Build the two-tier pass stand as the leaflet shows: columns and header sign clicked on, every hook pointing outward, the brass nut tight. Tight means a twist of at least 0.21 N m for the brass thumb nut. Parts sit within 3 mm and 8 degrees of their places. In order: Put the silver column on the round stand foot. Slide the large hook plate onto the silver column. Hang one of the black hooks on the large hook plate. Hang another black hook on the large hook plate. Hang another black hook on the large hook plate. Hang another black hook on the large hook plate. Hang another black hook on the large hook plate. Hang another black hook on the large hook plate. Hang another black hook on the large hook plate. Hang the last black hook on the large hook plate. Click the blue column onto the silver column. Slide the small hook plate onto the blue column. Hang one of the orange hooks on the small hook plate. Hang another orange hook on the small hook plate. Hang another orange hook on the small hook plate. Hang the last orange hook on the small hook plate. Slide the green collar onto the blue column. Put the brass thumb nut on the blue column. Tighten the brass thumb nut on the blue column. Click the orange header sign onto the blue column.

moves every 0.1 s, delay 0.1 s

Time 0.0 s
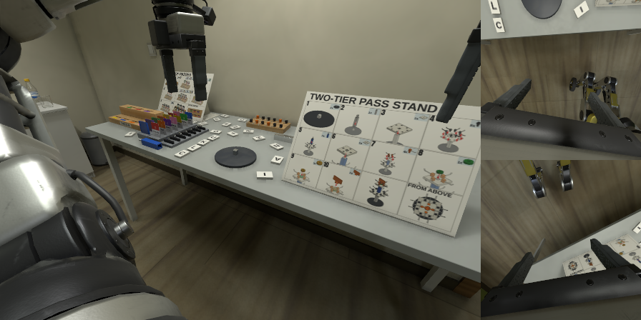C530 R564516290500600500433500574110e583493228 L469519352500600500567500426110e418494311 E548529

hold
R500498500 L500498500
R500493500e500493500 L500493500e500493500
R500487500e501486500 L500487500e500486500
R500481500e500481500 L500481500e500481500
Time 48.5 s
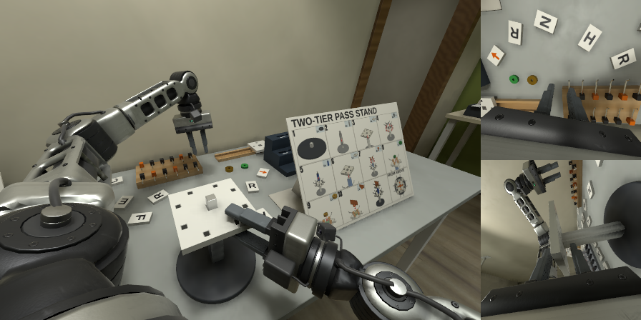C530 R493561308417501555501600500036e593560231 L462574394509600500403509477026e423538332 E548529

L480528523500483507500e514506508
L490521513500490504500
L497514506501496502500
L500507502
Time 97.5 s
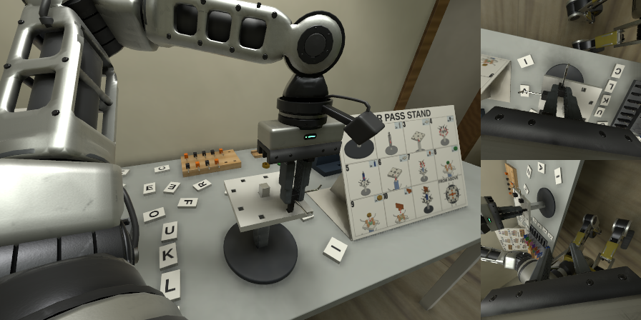C530 R564538252441571539559571461036e604514160 L519553311502600494404500471013e448488324 E548529

hold
hold
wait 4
L499500500503501500500
L499501500506501501500
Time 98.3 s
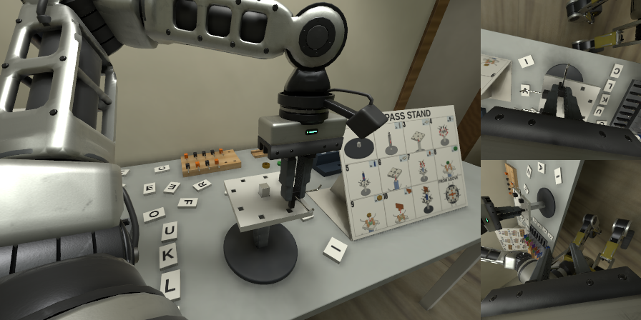C530 R564538252441571539559571461036e604514160 L519551311501600494404500471013e447488324 E548529

L499501500505500501500
hold
L500504500
L500507500
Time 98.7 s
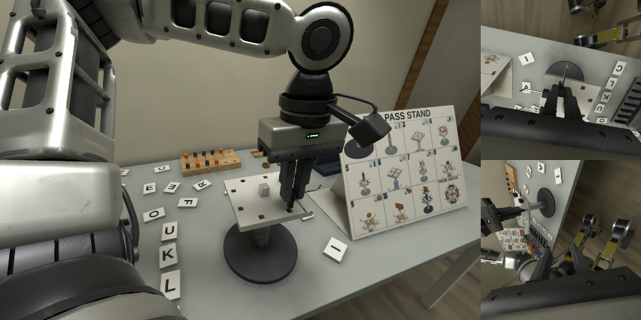C530 R564538252441571539559571461036e603514160 L519552311500600500404500472013e448486322 E548529

L500508500
L500507500
L500504500
hold
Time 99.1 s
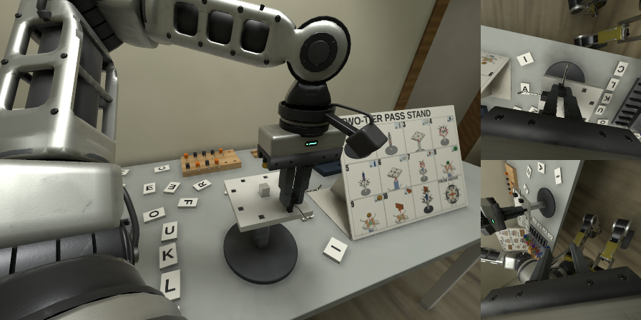C530 R564538252441571539559571461036e604514160 L519555311500600500404500471013e449487323 E548529

hold
L500505500
L500510500
L500509500
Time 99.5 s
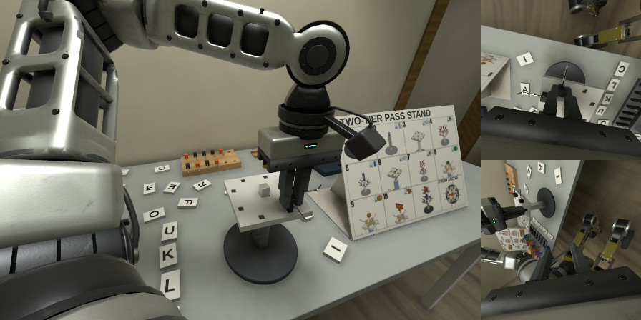C530 R564538252441571539559571461036e604514160 L519556311500600500404500472013e449487323 E548529

L500505500
hold
hold
L500501500500500500515
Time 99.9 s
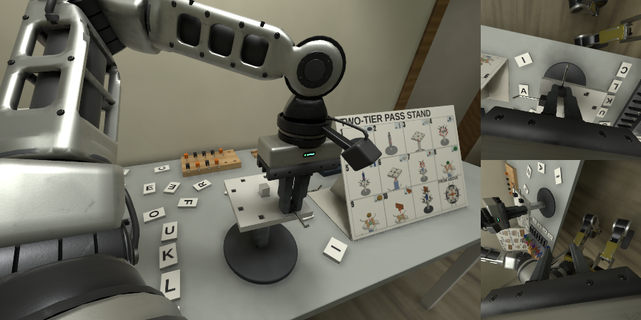C530 R564538252441571539559571461036e604514160 L519558311500600500404500472013e449487324 E548529

L500501500500500500513
hold
hold
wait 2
L500494500
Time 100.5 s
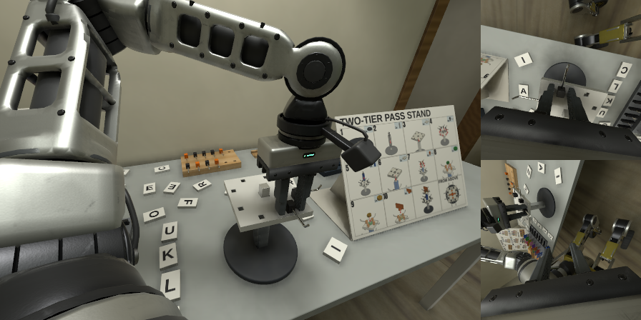C530 R564538252441571539559571461036e604514160 L519559311500600500404500472026e449487324 E548529

L499487502
L496480509502497500500
L493477518503492500500
L487477531506486499500
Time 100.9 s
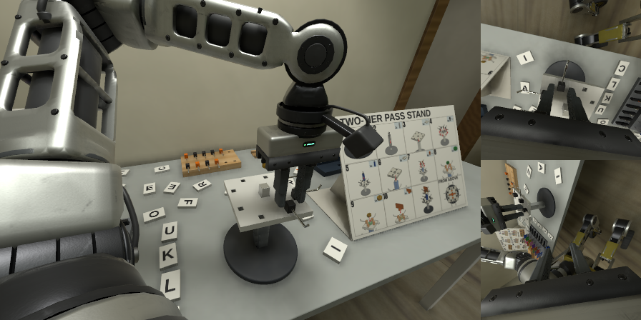C530 R564538252441571539559571461036e603514160 L518554313500600501405501470026e447487323 E548529

L482480542508482499500
L478482548510479499500
L475483550510478499500
L470484549510478499500
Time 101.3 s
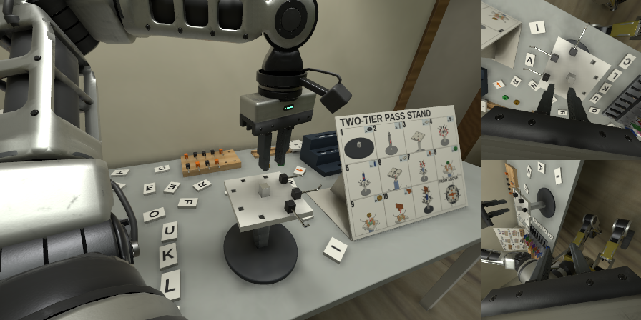C530 R564538252441571539559571461036e604514160 L511545329500599512415507448026e439488321 E548529

L466485546509477499500
L462486543508476499500
L460487542508476499500
L457488539507477498500
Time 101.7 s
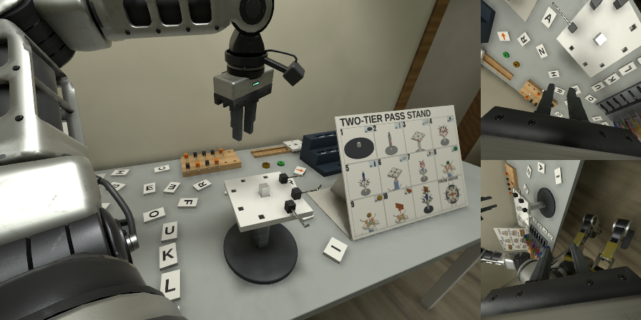C530 R564538252441571539559571461036e604514160 L496538349496597524438516423026e429493319 E548529

L455490536506476498500
L452492533506476498500e481510492
L451494531505476498500e481507488
L449497528504475497500e482504486
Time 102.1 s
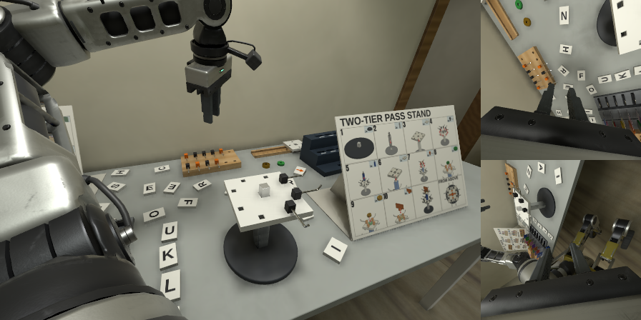C530 R564538252441571539559571461036e604514160 L477533364490595530468525409026e420499317 E548529

L448500526504475496500e483504486
L447503525504475494500e482509488
L448508524503474493500
L451513525503474490500
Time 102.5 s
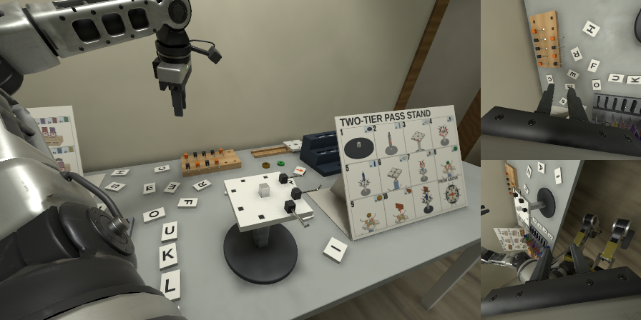C530 R564538252441571539559571461036e603514160 L455533376486594530505531405026e412503312 E548529

L455518526504474487500
L464523531504474483500
L476527537505474479500
L492529542505475476500
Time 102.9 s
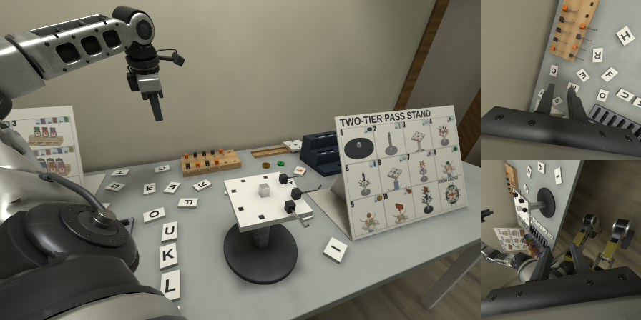C530 R564538252441571539559571461036e604514160 L436541387494595530546530417026e406511311 E548529

L507529544505476475500
L519530544503477477500
L527530542501477480500
L532531538498477484500
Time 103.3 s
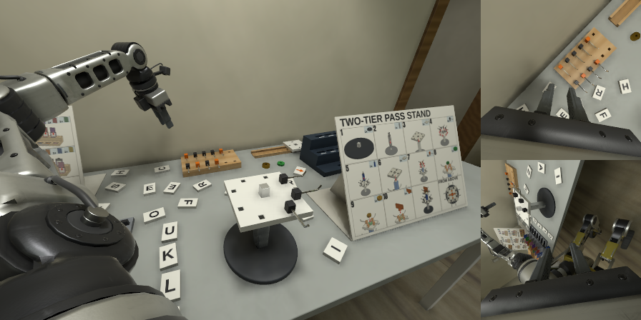C530 R564538252441571539559571461036e604514160 L437553405515592537580511441026e408523318 E548529

L533533534495476488500
L534536529493473492500
L537536526492471497500
L536531522493468502500
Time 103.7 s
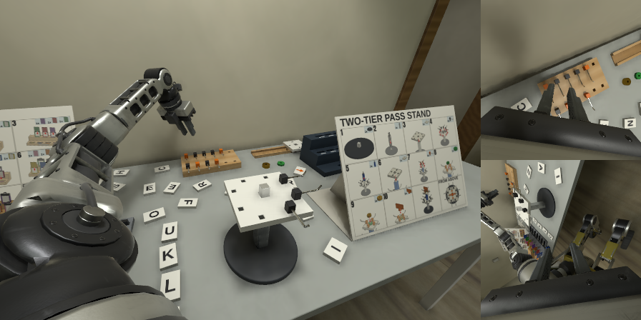C530 R564538252441571539559571461036e604514160 L451568419519591537596491474026e425543333 E548529

L534527519495466506500
L526522514498470507500
L518518510500477507500
L509515506500486505500
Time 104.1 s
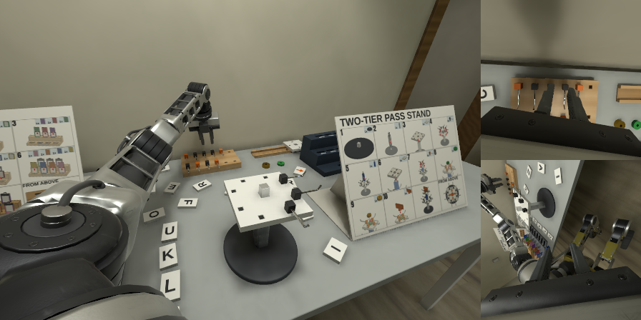C530 R563538252441571539559571461036e603514160 L465580427497594533598496520026e449547342 E548529

L504511502500494502500
L501506501
L500502501501500500500
hold
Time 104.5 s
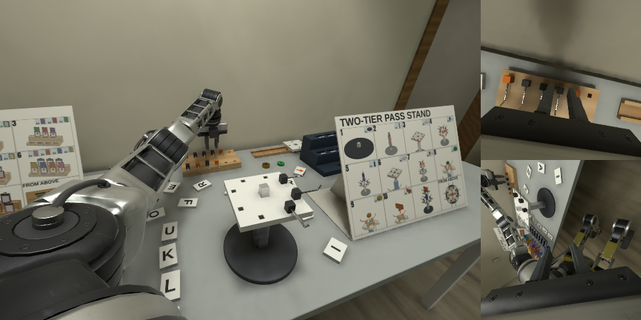C530 R564538252441571539559571461036e604514160 L467585429489594532595500533026e456547343 E548529

hold
hold
L500504500
L500507500
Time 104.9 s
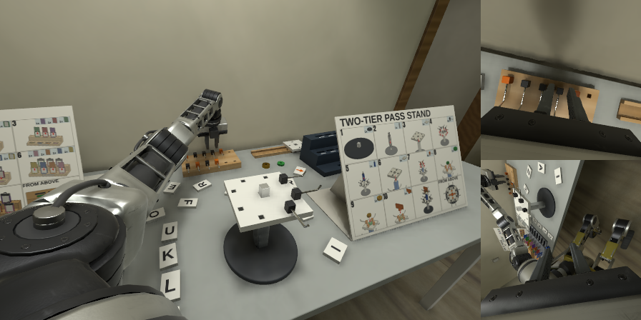C530 R564538252441571539559571461036e604514160 L467585429489594533595500532026e455547343 E548529

L501510500
L501512500
L501511500
L501508500
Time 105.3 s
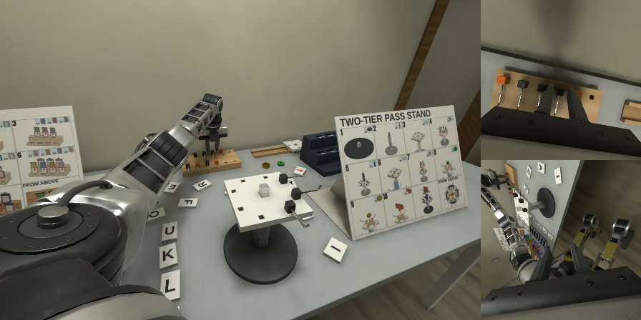C530 R564538252441571539559571461036e604514160 L467589429489594533595500532026e455549342 E548529

L501504500
hold
hold
hold
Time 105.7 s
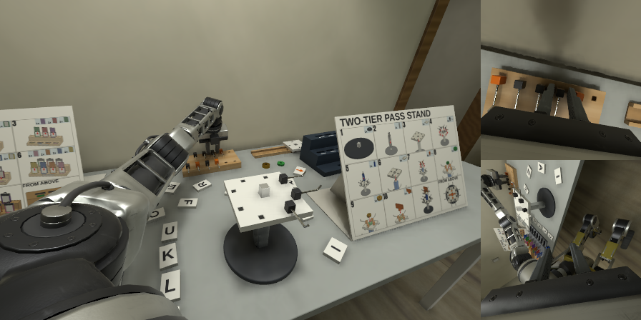C530 R564538252441571539559571461036e604514160 L467591429489594532595500532026e455550342 E548529

L500500500500500500474
hold
hold
hold
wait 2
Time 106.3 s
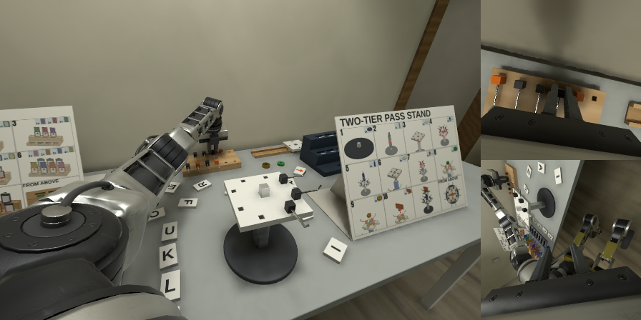C530 R564538252441571539559571461036e604514160 L467591429489594532595500532013e455550342 E548529

L500494500
L500487500
L502476497500502500500
L505468493500505500500
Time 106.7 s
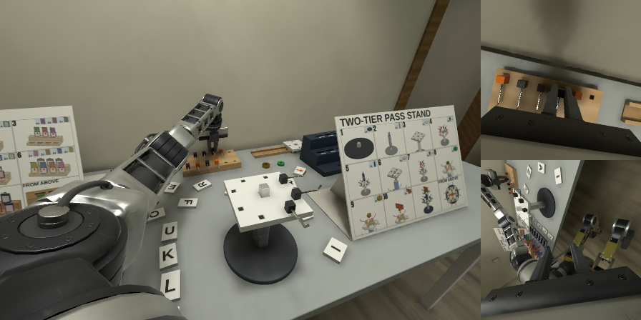C530 R564538252441571539559571461036e604514160 L467587429489594532595500532013e455549342 E548529

L510462485501511499500
L515460477502516499500e473499496
L519461470502520500500
L522462465501522500500
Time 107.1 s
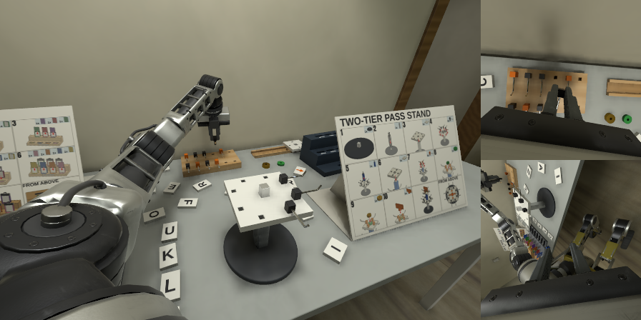C530 R564538252441571539559571461036e604514160 L473571421496593537599499514013e448548341 E548529

L523462463501524500500
L523463461501525500500
L525464461502527501500
L528466462502529502500e495487500
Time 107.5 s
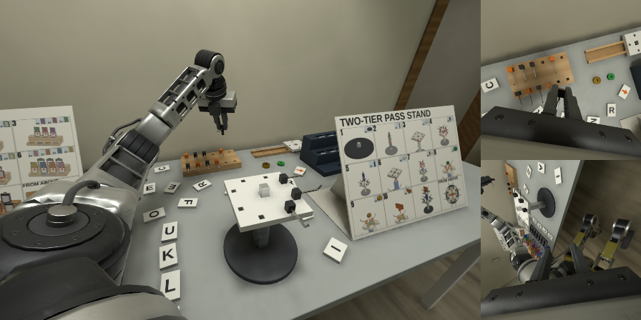C530 R564538252441571539559571461036e604514160 L483554405509592538598500478013e440546340 E548529

L532468463502533503500e497481501
L534470462503537503500e500480502
L535473459503541504500e502482502
Re500499501 L534477456503543505500e504481501
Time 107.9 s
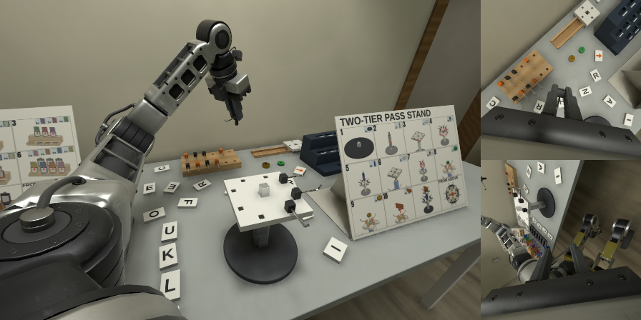C530 R563538252441571539559571461036e604514160 L496541389523591534574506433013e439539340 E548529

L531482453503544505500e503481500
L527486450502544506500e503484500
L521490447501544506500e503486500
L517494445500544506500e504486500
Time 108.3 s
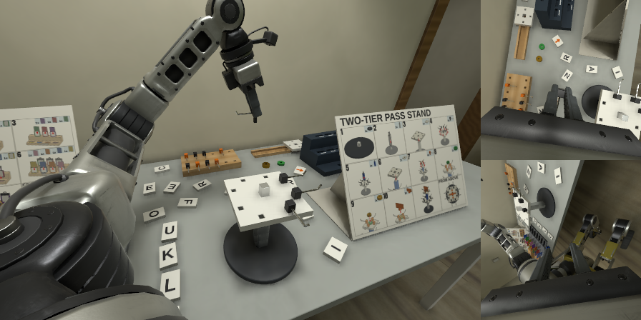C530 R564538252441571539559571461036e604514160 L509533368533592519518514403013e440532340 E548529

L511499446499544506500e503491500
L507503448498544505500e503493500
L504510456497544505500e502495500
L502515466496544504500
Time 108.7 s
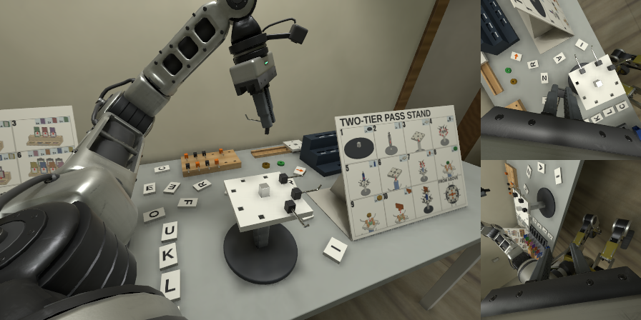C530 R563538252441571539559571461036e604514160 L513533346530595497454512412013e442527340 E548529

L499521477493544503500
L497526486492541503500e505506502
L496527493493533502500e502505501
L496526496495524501500e501508501
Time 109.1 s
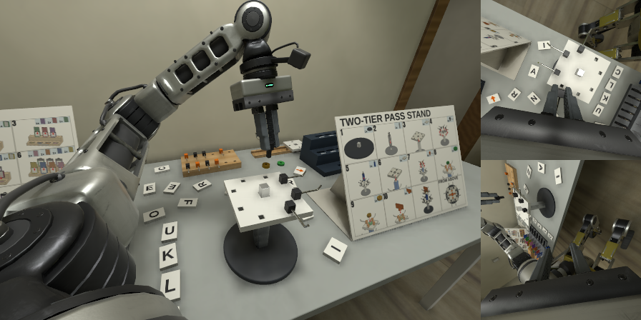C530 R564538252441571539559571461036e604514160 L513543337516595473411502455013e444529341 E548529

L496521499497514501500e498507500
L498514500
L500506500500501500500
L500502500
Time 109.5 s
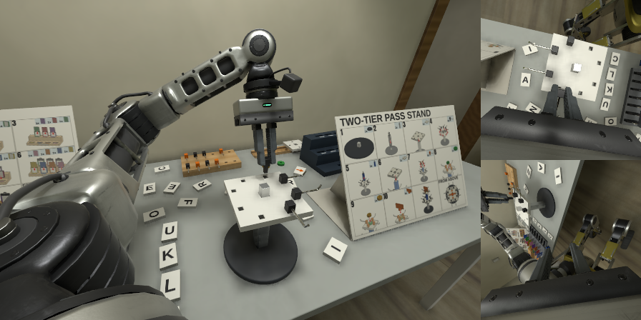C530 R564538252441571539559571461036e604514160 L511551336510594467404500471013e443532341 E548529

hold
L500500500
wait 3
L501501500
L501502499500499500500
L500504499
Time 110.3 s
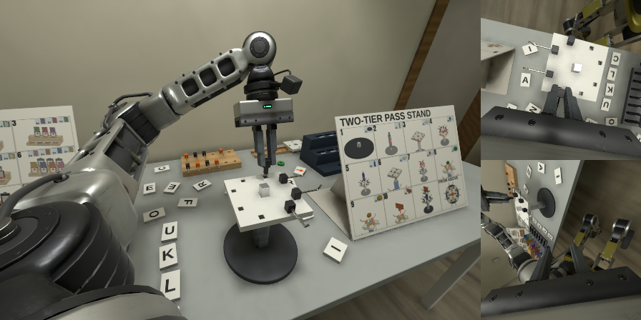C530 R564538252441571539559571461036e604514160 L512551336510594467404500471013e443532341 E548529

L500507500
L500508500
L500507500
L500504500
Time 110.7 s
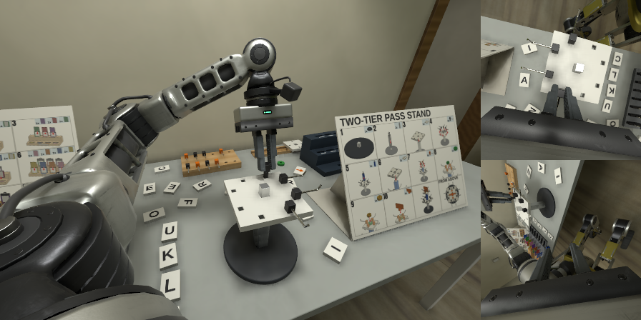C530 R564538252441571539559571461036e603514160 L512554336510594467404500471013e442533341 E548529

hold
hold
hold
L500505500
L500509500
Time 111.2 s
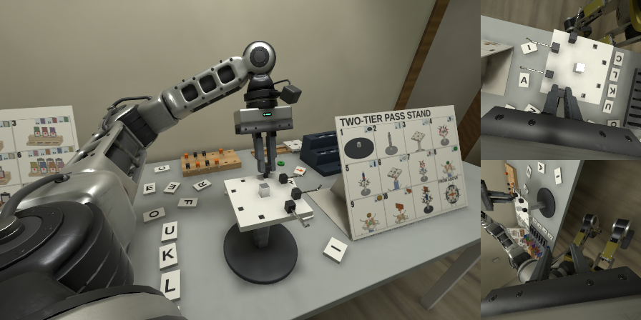C530 R564538252441571539559571461036e604514160 L512555336510594467404500470013e442533341 E548529

L500508500
L500505500
hold
hold
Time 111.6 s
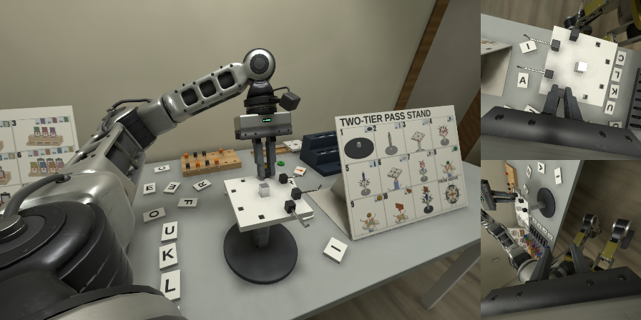C530 R564538252441571539559571461036e604514160 L512558336510594467404500470013e441534340 E548529

hold
L500500500500500500515
L500500500500500500513
hold
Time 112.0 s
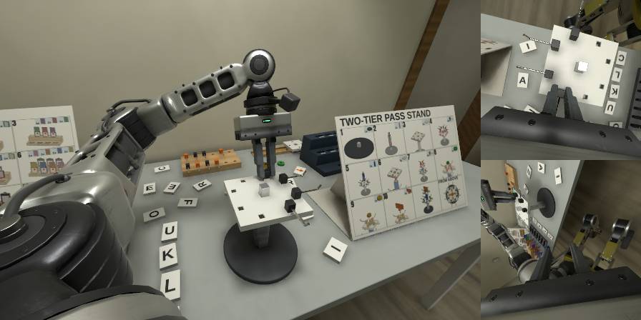C530 R564538252441571539559571461036e604514160 L512558336510594467404500470027e441534340 E548529

hold
hold
hold
L500495500
L500488502500499499500
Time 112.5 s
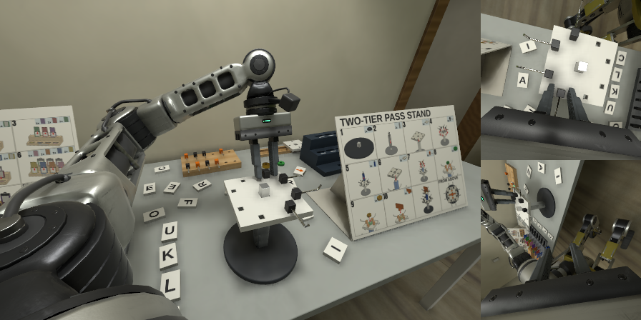C530 R564538252441571539559571461036e604514160 L512558336510594467404500470026e441534340 E548529

L499479508499496496500
L497474517498491492500
L493475531497486487500
L490479543497483483500
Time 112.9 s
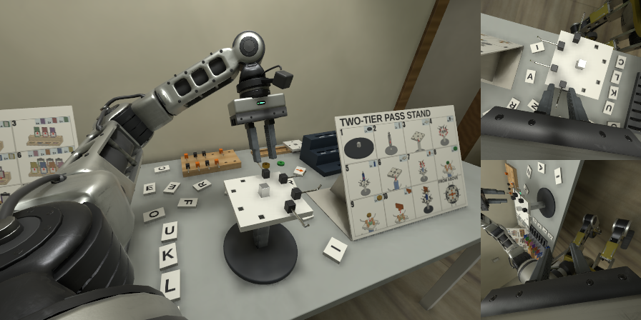C530 R564538252441571539559571461036e603514160 L511549341521592467408507462026e440533340 E548529

L486485551501483482500
L484492554506486484500
L482502555511492488500
L482512554516499494500
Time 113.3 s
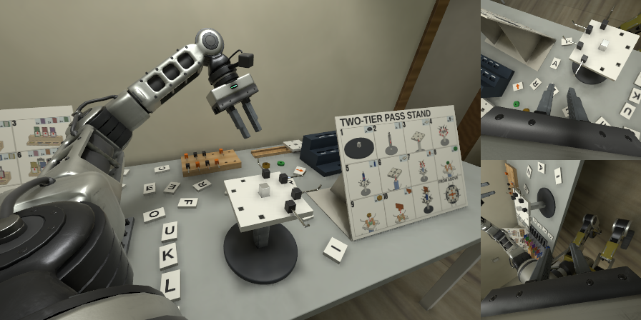C530 R564538252441571539559571461036e604514160 L504543363550584478423530444026e430533336 E548529

L481522552521505501500
L480529550523510507500
L477535546522514514500e507500503
L473537542519516519500e510499503
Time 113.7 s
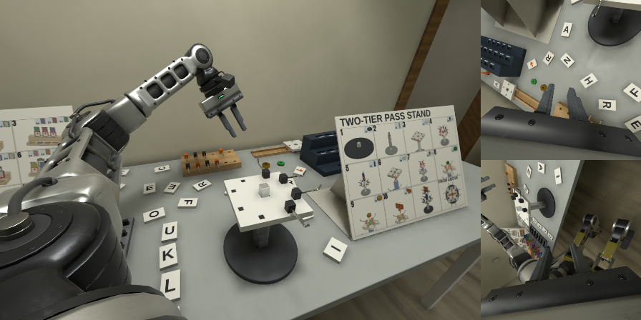C530 R564538252441571539559571461036e604514160 L495553386546589499417542462026e428535335 E548529

L468537537514514522500
L463537532509509523500
L459536525501502521500
L458535519496495517500
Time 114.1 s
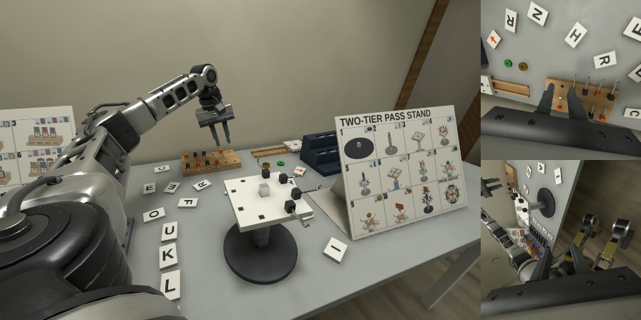C530 R564538252441571539559571461036e604514160 L480569401517598509403518483026e433535337 E548529

L464533513494490512500
L473530506494489508500
L485523502496493504500
L494515501498497502500
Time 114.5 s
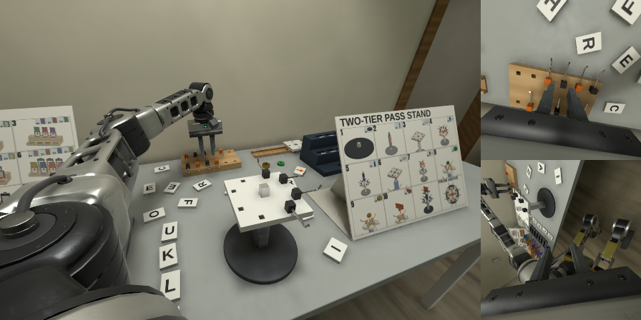C530 R564538252441571539559571461036e604514160 L466583405501600501405501469026e437537339 E548529

L499507500
hold
L500500500
hold
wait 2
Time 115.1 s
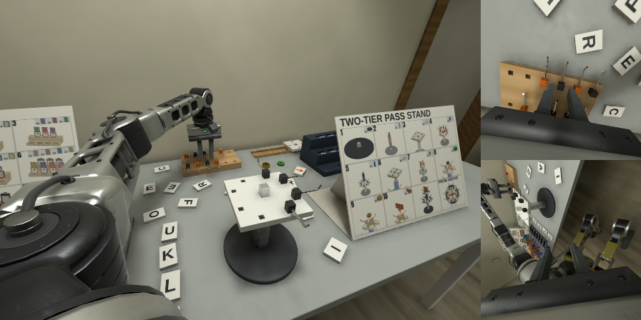C530 R564538252441571539559571461036e604514160 L466585405500600500405500468026e438538339 E548529

L501503500
L500507500
L500510500
L499512500500501500500
L500511501
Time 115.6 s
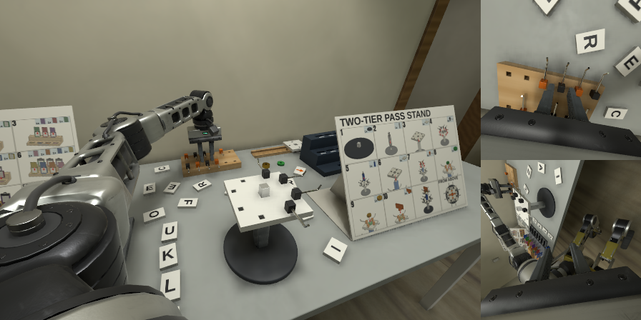C530 R564538252441571539559571461036e604514160 L466588405500600500405500468026e438539339 E548529

L500508501
L500504500
hold
hold
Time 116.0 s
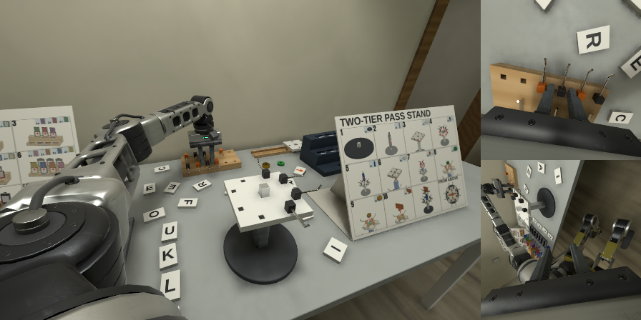C530 R564538252441571539559571461036e604514160 L466591405500600500405500469026e438540339 E548529

hold
L500500500500500500474
hold
hold
hold
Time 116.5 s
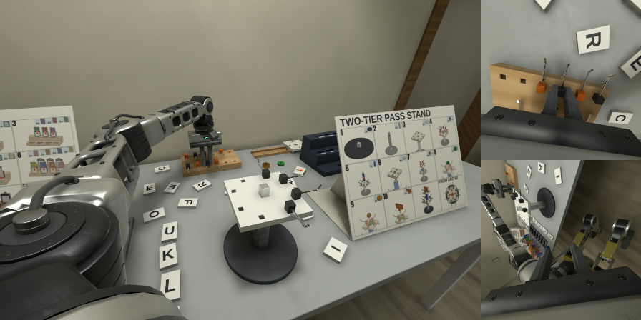C530 R564538252441571539559571461036e604514160 L466591405500600500405500469013e438540339 E548529

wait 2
L500494500
L501486500
L505477499501500499500
L512471497501500498500
